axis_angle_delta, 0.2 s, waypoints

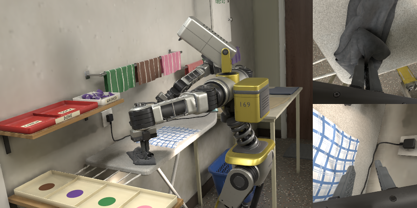R 473 -18 1008, 57 48 -67, 51 43 74, 40. L 344 266 916, 0 0 -100, -57 -82 0, 5. Base. Camera -568 1483 1513, 55 -80 -24, -84 -54 -10

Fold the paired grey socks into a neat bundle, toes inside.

right position: 0.1 0.0 0.0
left position: -1.1 -0.1 -0.2; rotation: -0.12 0.24 0.96 0.2; gripper: 0.0
base: 0.0 0.0 0.0
